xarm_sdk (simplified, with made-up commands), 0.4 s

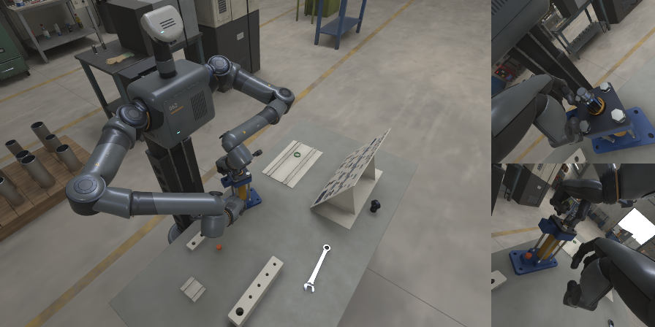R 435 -123 975, -7 27 -96, -22 94 28, 11, tips 17 27 107, 26 66 109, 6 44 75, -13 40 66. L 308 -3 1003, -3 2 -100, 98 -18 -3, 12, tips 17 -27 108, 26 -66 109, 6 -43 75, -13 -40 67. Base. Camera 884 -540 1839, -48 53 -70, 78 63 -6
right.set_servo_cartesian([435.4, -123.3, 974.8, 163.8, -0.4, -166.8])
right.set_gripper_position(100)
right.move_thumb(17.4, 27.2, 107.3)
right.move_index(25.7, 65.8, 108.8)
right.move_middle(5.6, 44.0, 75.1)
right.move_ring(-13.1, 40.0, 66.4)
left.set_servo_cartesian([308.1, -2.5, 1003.0, -178.3, -0.7, 79.7])
left.set_gripper_position(104)
left.move_thumb(17.4, -26.6, 107.8)
left.move_index(25.7, -66.3, 108.6)
left.move_middle(5.6, -43.4, 74.9)
left.move_ring(-13.1, -40.0, 66.7)
base.move(0.0, 0.0, 0.0)

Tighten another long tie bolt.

right.set_servo_cartesian([435.3, -123.2, 974.5, 163.9, -0.4, -166.8])
right.set_gripper_position(98)
right.move_thumb(17.4, 27.1, 107.4)
right.move_index(26.3, 66.1, 108.4)
right.move_middle(5.6, 44.3, 74.8)
right.move_ring(-13.3, 39.9, 66.1)
left.set_servo_cartesian([278.3, 18.5, 1000.8, -176.9, -0.8, 70.7])
left.move_thumb(17.4, -26.3, 107.8)
left.move_index(25.4, -66.0, 108.8)
left.move_middle(5.6, -43.4, 75.0)
left.move_ring(-13.4, -40.1, 66.3)
base.move(0.2, 0.0, 0.0)
